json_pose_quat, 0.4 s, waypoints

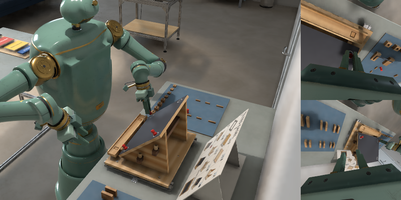R 394 -374 314, 20 52 -83, -67 69 27, 32. L 368 96 130, 28 -6 -96, -22 97 -12, 12. Base. Camera 995 -966 1037, -41 71 -56, 86 52 2
{"right": {"position": [0.394, -0.374, 0.314], "rotation": [0.193, -0.327, 0.899, 0.218], "gripper": 0.032}, "left": {"position": [0.368, 0.096, 0.130], "rotation": [0.135, -0.120, 0.982, -0.046], "gripper": 0.012}, "base": [0.000, 0.000, 0.000]}

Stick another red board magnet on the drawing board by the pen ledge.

{"right": {"position": [0.393, -0.373, 0.315]}, "left": {"position": [0.370, 0.094, 0.123], "gripper": 0.008}}
